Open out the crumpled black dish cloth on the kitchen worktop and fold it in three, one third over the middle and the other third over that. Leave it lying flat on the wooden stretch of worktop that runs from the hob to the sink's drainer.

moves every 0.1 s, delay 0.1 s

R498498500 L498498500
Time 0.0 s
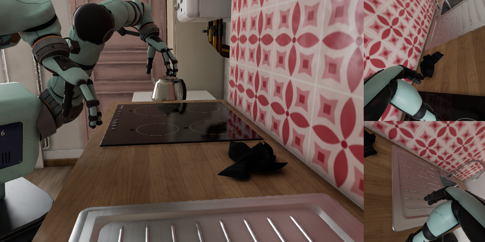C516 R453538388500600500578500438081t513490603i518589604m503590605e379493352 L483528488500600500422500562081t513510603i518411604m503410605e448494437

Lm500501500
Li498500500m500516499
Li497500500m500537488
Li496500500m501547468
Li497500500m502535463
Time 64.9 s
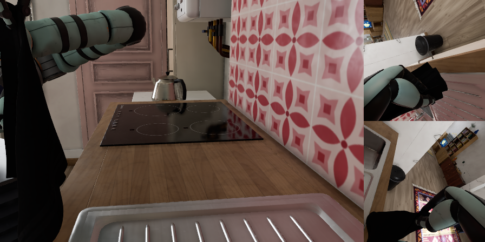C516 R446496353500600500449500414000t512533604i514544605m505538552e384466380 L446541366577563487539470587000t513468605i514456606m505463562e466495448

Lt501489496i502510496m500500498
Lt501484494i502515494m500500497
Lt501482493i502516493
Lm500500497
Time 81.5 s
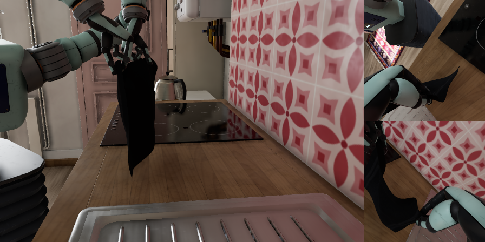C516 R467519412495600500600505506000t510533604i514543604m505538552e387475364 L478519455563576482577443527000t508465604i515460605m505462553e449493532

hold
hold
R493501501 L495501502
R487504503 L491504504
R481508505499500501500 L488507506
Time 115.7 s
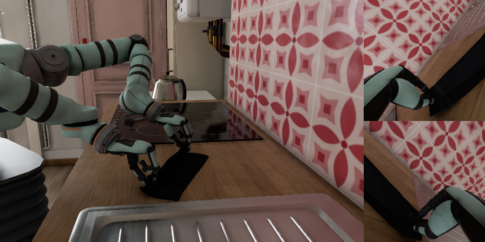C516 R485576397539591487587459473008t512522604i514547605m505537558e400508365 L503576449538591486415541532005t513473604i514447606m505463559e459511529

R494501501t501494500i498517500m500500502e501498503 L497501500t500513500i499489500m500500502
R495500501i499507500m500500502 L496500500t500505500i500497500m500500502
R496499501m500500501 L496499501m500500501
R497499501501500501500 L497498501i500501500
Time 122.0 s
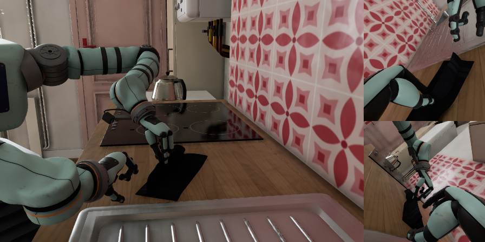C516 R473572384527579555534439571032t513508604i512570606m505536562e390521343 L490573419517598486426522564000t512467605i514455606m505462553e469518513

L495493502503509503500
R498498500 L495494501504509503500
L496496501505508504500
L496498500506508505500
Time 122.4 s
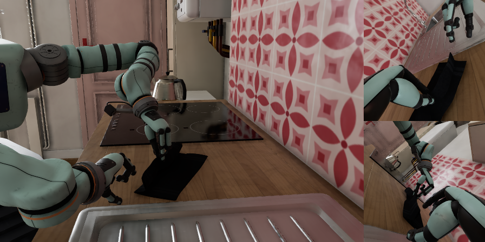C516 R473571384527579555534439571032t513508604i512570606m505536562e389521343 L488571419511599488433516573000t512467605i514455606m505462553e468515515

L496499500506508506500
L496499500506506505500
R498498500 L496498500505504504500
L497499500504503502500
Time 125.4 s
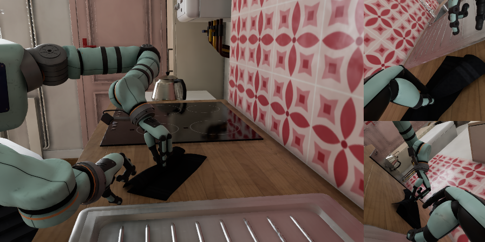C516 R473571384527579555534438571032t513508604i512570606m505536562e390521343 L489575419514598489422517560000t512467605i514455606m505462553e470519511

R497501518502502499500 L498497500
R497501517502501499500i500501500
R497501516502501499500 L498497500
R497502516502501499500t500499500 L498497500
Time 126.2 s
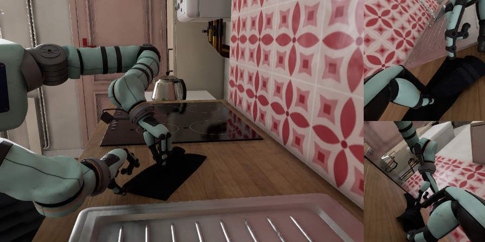C516 R473574398530575558535434567034t513507604i512571606m505536562e390523345 L488575419514598489422517560000t512467605i514455606m505462553e470518511

R503498510
R503498510 L499498500501500501500
R504498507 L500498499502499503500
R504497505500501501500 L502499498504499505500
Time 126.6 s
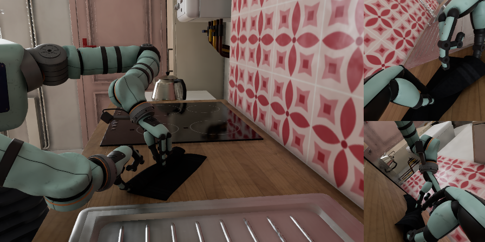C516 R475574402530575558535434567034t513507604i512571606m505536562e392524347 L488575419513599490422516560000t512467605i514455606m505462553e470518511

R503497502499502501500 L504499497506498508500
R503497500499502501500t500501500 L504499497508497510500
R504496499499502501500i500499500 L505499497508497511500
R504496499499502501500t500502500 L505499497508497512500
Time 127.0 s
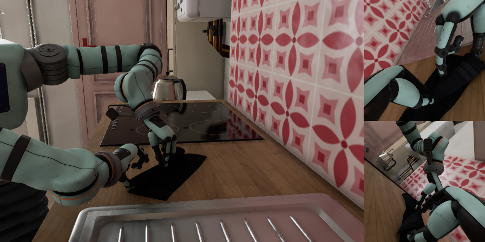C516 R478573403530577557538436567034t513507604i512571606m505536562e394523350 L490575419499600500418499558000t512467605i514455606m505462553e473517505

R504496498500502502500t500505500i500497500 L505500497509497512500
R504497498500502502500t500503500i500499500 L505501497509497512500
R503498497499502501500t500503500i500498500 L505501497508497512500
R502499496499503501500t500507500i501493500m500500499 L505502497507497512500
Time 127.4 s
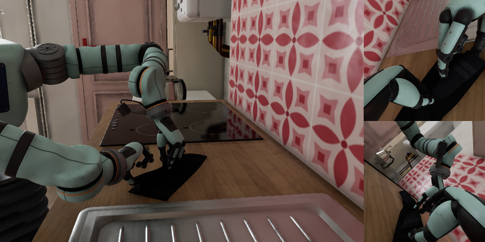C516 R480573403530578555542437566030t513510604i512570606m505536562e395522351 L493576418480597513418476553000t512467605i514455606m505462553e475517498

R502500495499503502500t500500501i501500500m500501500 L505503497507497512500
R502501495500503502500t500505500i500495500 L504503497508497512500
R503501496500503501500t500501500i500499500m500500501 L505504498508497512500
R503501496499502501500t500504499i500494499m500499500 L505504498507497511500
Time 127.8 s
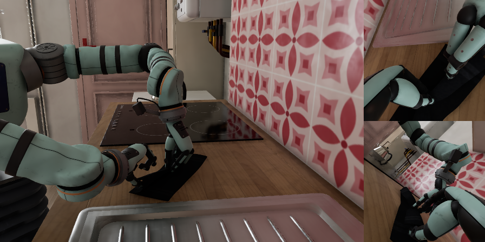C516 R482573400530579554546439564024t513514605i513565606m505537562e395523352 L494577417461589522423455545000t512467605i514455606m505462553e477518489

Rt500499500i500500499m500500501 L502503499504498506500
R499498499500501500500i500501500 L500501500
hold
Lt502482493
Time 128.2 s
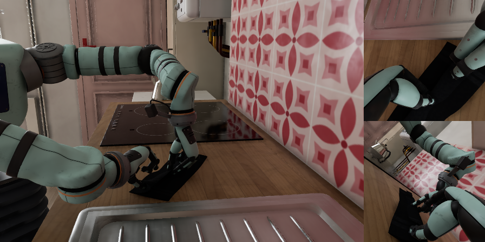C516 R483574400530580552548440564023t513515604i513564605m505537563e395523352 L495578417453584526426446541000t512468605i514455606m505462553e477518486

hold
Rm500500499
hold
hold
R499499500500503501500t500503500i500497500
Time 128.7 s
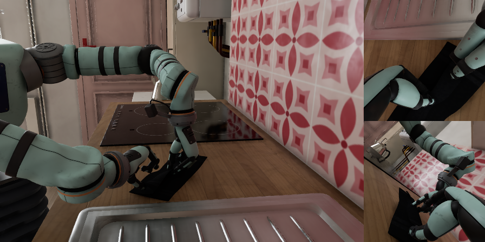C516 R483574400530580552548440564024t513514605i513565605m505537562e395523352 L495578417453585526426447541000t512468605i514455606m505462553e477518486

R499499499499506503500
R499499499499506503500t500508499i500493499m500500499
R499499499499506503500t500504500i500496500m500500501
R499499499499507503500t500504500i500496500m500500501
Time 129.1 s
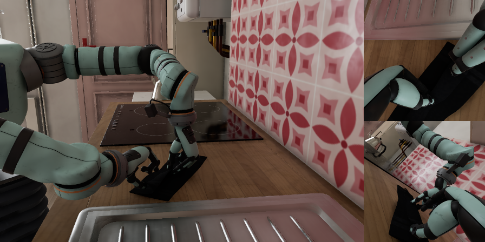C516 R483574399531582549556443560016t513520604i513559605m505537562e394520350 L495578417453585526426447541000t512468605i514455606m505462553e477518486

R498499499499507503500t500503500i500497500
R498499499499507503500t500504500i500496500
R499498498499507502500t500504500i500496500
R499497497500506502500t500504500i500496500
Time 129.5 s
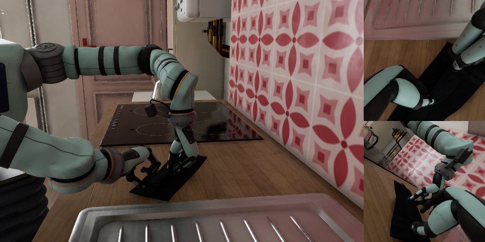C516 R483574398533584544565446554010t513523604i513555605m505537563e393517348 L495578417453585526426447541000t512468605i514455606m505462553e477518486

R499498497500506503500t500504500i500496500
R499498497500507503500t500504500i500496500
R499498497500507503500t499504500i500496500
R498498498500507503500t499504500i500495500
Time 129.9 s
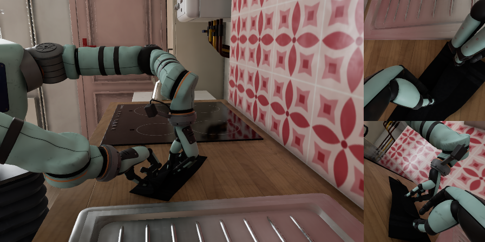C516 R483574397533585541572449547003t513528604i513551605m505537563e392516346 L495578417453585526426447541000t512468605i514455606m505462553e477518486

R498497498500506503500t500504500i501495500
Rt500504500i500495500
R498499500500501501500t500505500i500495500
Rt500505500i501495499
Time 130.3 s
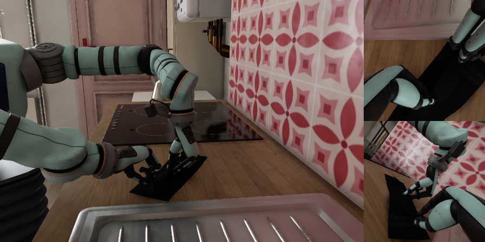C516 R483574396533586539576451543000t513532605i514546606m505537563e391515345 L495578417453585526426447541000t512468605i514455606m505462553e477518486

Rt500505500i501494499
Rt500507499i501494498
Rt500508499
Rt501506498i501494498
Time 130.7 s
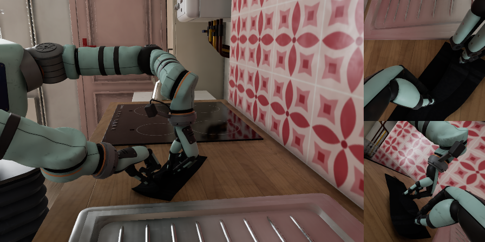C516 R483574396533586539576452543000t512534606i514546606m505537563e391515345 L495578417453585526426447541000t512468605i514455606m505462553e477518486

Rt501511496i502489496m500500498
Rt502516494i503483494m500500497
Rt502517493i503483493
Rm500500497
Rm500500497
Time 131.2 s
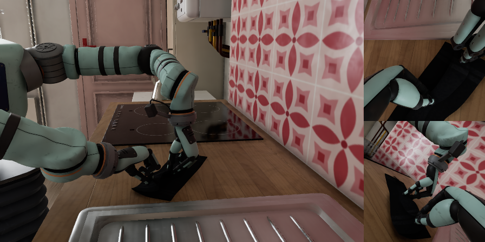C516 R483574396533586539576452543000t513534605i514544606m505537560e391515345 L495578417453585526426447541000t512468605i514455606m505462553e477518486

hold
Rm500500497 Lt502483494i503516494
Lt501490496i502509496m500501503
Rm500500498 L498499500499500498500t501495498i501503498m500500505
Rm500500498 L498497501t500505499i499492500m500501508
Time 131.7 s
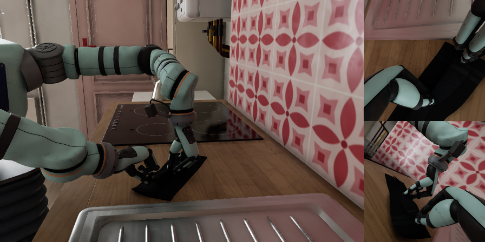C516 R483574396533586539576452543000t513534605i514544606m505537556e391515345 L495578417453585525426447541000t513468605i514455606m505463554e477518487

Rm500500498 L497496501499501497500t500501500i499498500m500501507
L497495501498501496500t500508500i499493499m500500504
R498498500500501500500m500501498 L497494501497501496500t500503500i499497500m500500502
R499498500500502503500 L497493501497502494500t500508500i499492500
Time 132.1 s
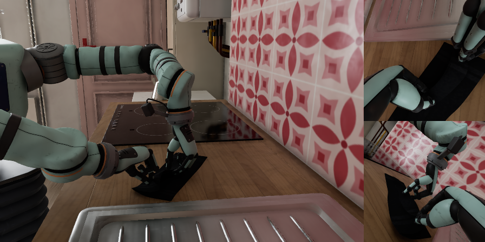C516 R483574396533586539577452543000t513534605i514544606m505537554e391515345 L495577417457587524424451543003t513472605i513450605m505463562e477517489

R499498499501504506500 L498492502496503492500t500502500i500497500
R500498499502506509500 L499491504493504490500t500507500i500493500
R501499499503508511500 L499491504492505488500t500502500i500498500e496494519
R501498499504509512500 L499491504492506487500t500507500i500494500
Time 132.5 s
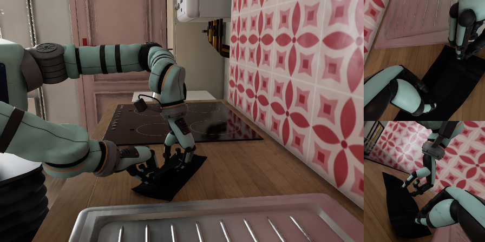C516 R484574396527588539583458537000t513535605i514544606m505538552e393510348 L495575418468593519421463549010t512477605i513445605m505463562e476516494

R500498498504509512500 L498492503491506487500t500502500i500498500
R500499498505510512500 L495495503491507487500t500506500i500494500
R501499498505510512500 L493498503490508488500t500502500i500498500
R501498497506510512500 L492499503490508488500t501505500i500495500
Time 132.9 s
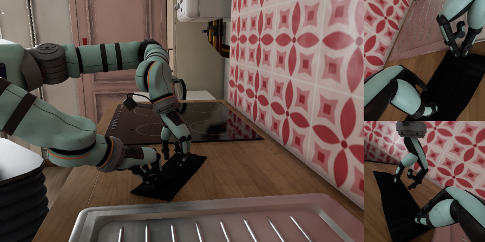C516 R484574395515589543594474520000t514535605i514544606m505538552e396502359 L495572419492599507422489562019t512482605i513438606m505463562e472515506

R500498498507510511500 L492500503490508488500t501502500i500498500
R500499498507511511500e504498513 L492501503489508489500t500505500i500496500
R500499498506510509500 L492500502490508490500t500503500
R499499499503506505500e502502504
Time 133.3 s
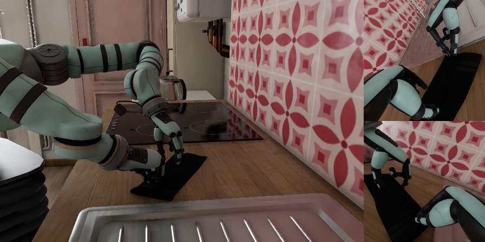C516 R485574395507586550599490503000t514536605i514544606m505538552e398499364 L493573420509599491430513571025t513486605i513435606m505463562e469516514

L498499500498501499500
R499499499502502502500e501505499 L498499500498501498500t500502500i500498500
R500499498504505506500 L496500502494504495500
R501500498506508509500e505505510 L494500503491506493500i500499500
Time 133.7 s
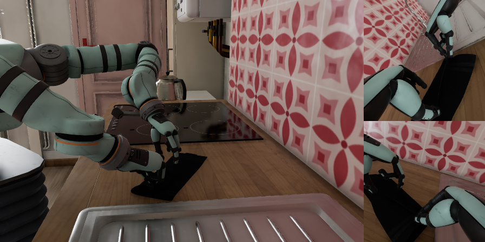C516 R485575394505585553600495497000t515536605i514544606m505538552e398500365 L492573420514598485434520572028t513488605i513433605m505463562e467517517

R502500498506508510500 L494500504491506493500
R502502497506508511500e506511511 L495501503493504494500
R503502497506508511500 L496502502494503495500
R503502497506508511500e505515508 L498502501494503496500
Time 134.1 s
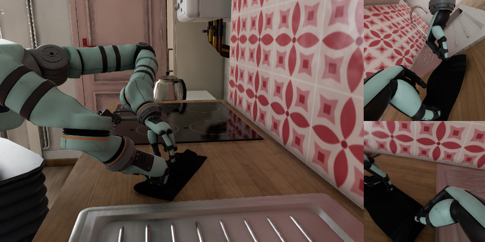C516 R487575393499580561598512486000t516537604i514545606m505538552e400503369 L491574421522594472442535574029t513489605i513432605m505463562e465518521

R502501497506509511500 L498501501496502497500
R502502497507509511500e502518504 L497500501497501498500
R502502498507509510500
R502502497507509510500 L499498501500500499500
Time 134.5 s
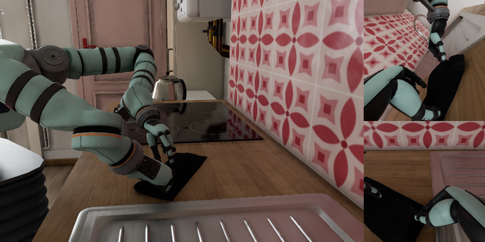C516 R489576392494572569592531476000t517538604i514545606m505538552e402509371 L490575421524591466446542573029t513489605i513432605m505463562e464520523

R502502497508509510500e501526500 L499498500
R501501497507508508500t497513495
R499500498
hold
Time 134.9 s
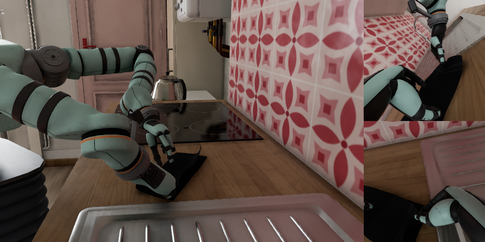C516 R490578391494564576584545469000t518539604i514545606m505538552e402517371 L490575421525591466446542573029t513489605i513432605m505463562e464520523

hold
R497498500500501500500
hold
hold
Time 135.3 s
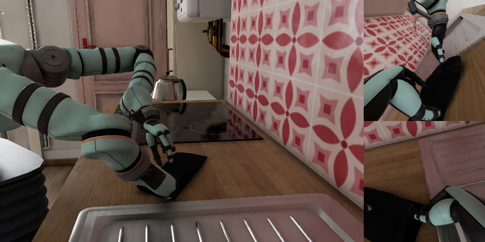C516 R490578391494564576583545468000t519538604i514545606m505538552e402516371 L490575421525591466446542573029t513489605i513432605m505463562e464520523

hold
hold
hold
hold
hold
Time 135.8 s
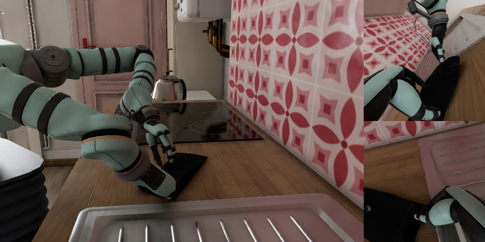C516 R490578391494564577583546468000t519538604i514545606m505538552e402516371 L490575421525591466446542573029t513489605i513432605m505463562e464520523

hold
hold
hold
hold
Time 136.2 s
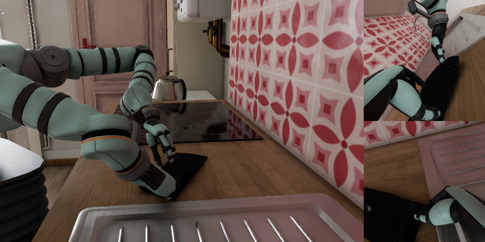C516 R490578391494564576583546468000t519539604i514545606m505538552e402516371 L490575421525591466446542573029t513489605i513432605m505463562e464520523

hold
hold
hold
hold
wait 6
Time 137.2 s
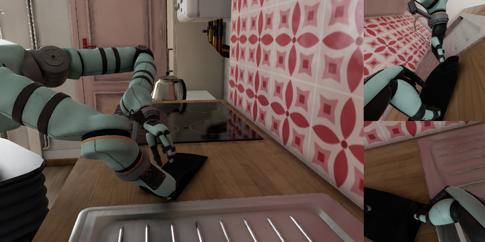C516 R490578391494564577583546468000t519539604i514545606m505538552e402516371 L490575421525591466446542573029t513489605i513432605m505463562e464520523

hold
hold
hold
hold
hold
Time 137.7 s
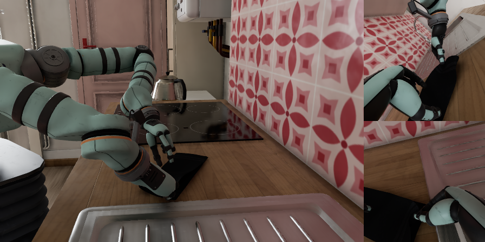C516 R490578391494564577583546468000t519539604i514545606m505538552e402516371 L490575421525591466446542573029t513489605i513432605m505463562e464520523

hold
hold
hold
hold
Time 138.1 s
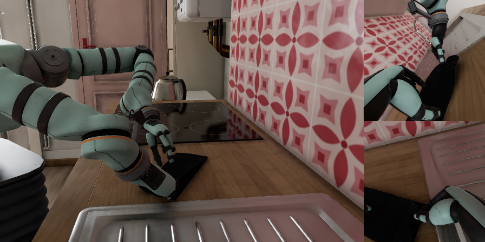C516 R490578391494564577583546468000t519539604i514545606m505538552e402516371 L490575421525591466446542573029t513489605i513432605m505463562e464520523

hold
hold
hold
hold
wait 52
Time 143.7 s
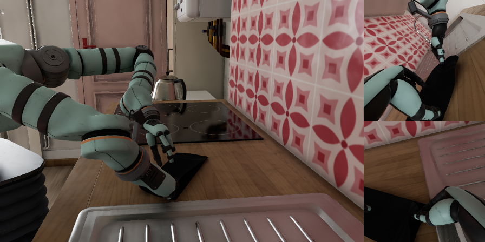C516 R490578391494564577583546468000t519539604i514545606m505538552e402516371 L490575421525591466446542573029t513489605i513432605m505463562e464520523

hold
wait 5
L503499499504499504500t500498500i500501500
L507499499509497507500t500497500i500502500
L507498498511496508500t500493499i500507499m500500499
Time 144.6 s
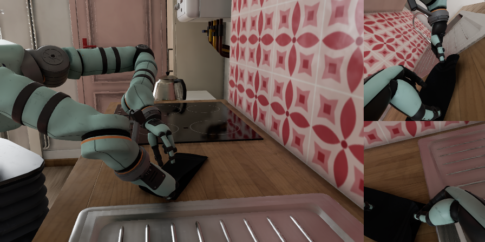C516 R490578391494564576583545468000t519539604i514545606m505538552e402516371 L492575421521594473443534574027t513488605i513433605m505463562e465518521

L506499498511497509500t500496500i500505500m499500500
L507499499511497509500t500496500i500505500
L506499499511496508500t500497500i500504500
Rt495507497i502489496m500499502 L504501499508496506500t500499500i500501500
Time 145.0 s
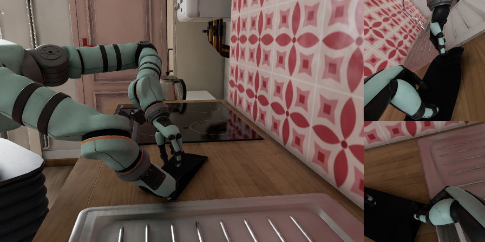C516 R490578391494564576583545468000t519539604i514545606m505538552e402516371 L495576421509599490435514575019t513483604i513439605m505464562e468516515

R496498500500500499500t494501499i501494498m500498506 L503503499506497505500t500496499i500505499m501500500
Rt494490500i500505499m500500507 L501504500504497504500t500499500i500502500
R496497500499500499500t493495500i500500499m500500508 L500505500503497502500t500498500i500503500
R496497500499500498500t493490500i500505499 L500504500502498501500t501493499i501506499m500500498
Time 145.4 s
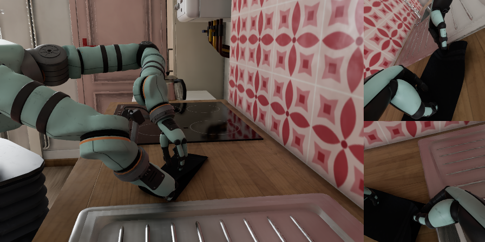C516 R490578391495565576584544468000t515533604i514547605m505537560e402514371 L496578421503600497431504573015t513481604i513442605m506464562e470517512

Rt497489500i499509500 L500502500502498501500t500500501i500501500m499500500
R496497500500499499500t499491500i499508500 L499501500501499501500i499498500m500500501
R496497500499499499500t500495500 Li499496501
R497497498498499498500t501499500 L498500503
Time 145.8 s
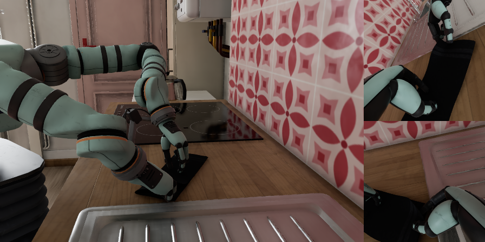C516 R489577391496566575585542468010t512523604i513555605m505537563e402512370 L497579421502600498430502572012t513478604i513443605m505464562e471517511

R498497497498499498500 L498500505i499497500
R497496497498498498500 L498500506t499504500i500498500
R497496496497498498500 L498500507
R497496496497498498500 L498500508t499505500
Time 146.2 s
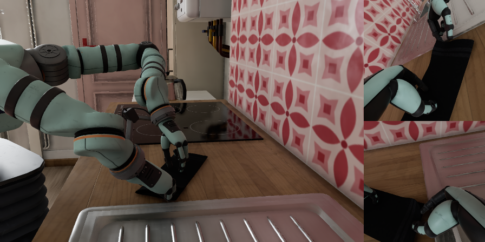C516 R489576389496568573587539469011t513523604i513556605m505537563e401510369 L496579424501600498430502572013t513478604i513441605m506464563e470516513

R497496496497498498500 L498500509
R497495495496498498500 L498500508t499505501
R496494495495497497500e498496495 L498499507
R494490495493496496500 L498500505t499503500
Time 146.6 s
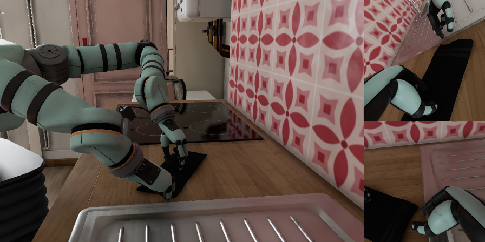C516 R488575387496573568589534470010t513523604i513556605m505537563e401507368 L496579427501600498430502572015t513480604i513441605m506464563e468515515

R492487494492496496500 Lt500496499i500505499m500500499
R493491496495497497500 Lt500491498i501509498m500500497
R497496499498499499500 Lt500489498i501511498
Lm500500497
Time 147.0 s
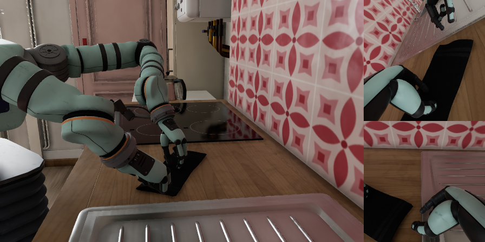C516 R487572386496578562592527471010t513523604i513556605m505537563e399501367 L496579427501600498430502572006t513474603i513447604m506464560e468515516

L499499500t500496500i500503500m500500497
Lt500500501i500501500
Lt500501501i500500501m500500497
hold
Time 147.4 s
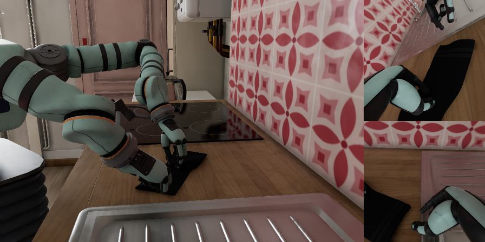C516 R487572385496578562592528471010t513523604i513556605m505537563e399501367 L496579427502600498430502572002t513471603i513449604m506463557e468514516

Lm499500500
Lm500500502
Lm500500503
R496495499497498499500 Lt500503501i500498500m500500502
R493488497493496497500 Lt499508501i499493500m500500502
